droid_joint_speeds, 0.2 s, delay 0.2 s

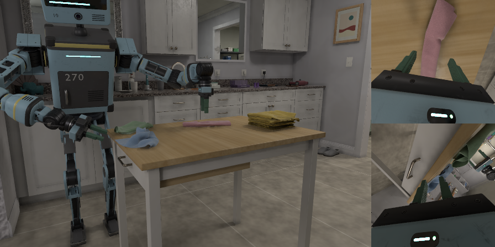R joints 85 33 -97 92 83 1 13, 525 13 775, 38 85 -36, -66 52 54, 30. L joints 67 56 -25 76 60 -102 72, 515 537 847, 0 0 -100, -94 34 0, 79. Torso joints 407. Base. Camera 1630 -150 1017, -87 45 -18, 46 89 -1

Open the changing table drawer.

[-0.19, -0.05, 0.08, -0.17, 0.03, 0.18, -1.34, 0.73, -0.02, -0.01, -0.01, -0.02, -0.01, 0.02, -0.01, 0.28, 0.009, 0.000, 0.000, 0.00]
